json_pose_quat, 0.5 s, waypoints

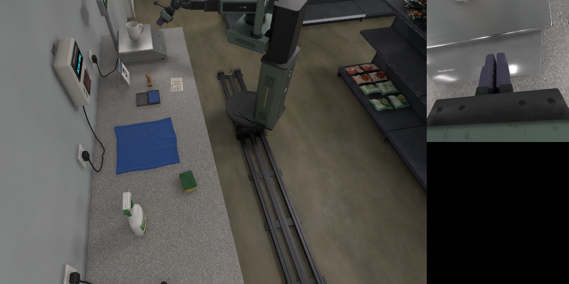R 616 362 1067, 53 48 -70, 67 -74 0, 3. Base. Camera -656 1751 2131, 31 -52 -80, -86 -51 0
{"arm": {"position": [0.616, 0.362, 1.067], "rotation": [0.140, -0.859, -0.332, -0.364], "gripper": 0.003}, "base": [0.000, 0.000, 0.000]}

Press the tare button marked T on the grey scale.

{"arm": {"position": [0.616, 0.362, 1.012], "rotation": [0.143, -0.856, -0.330, -0.371], "gripper": 0.006}}
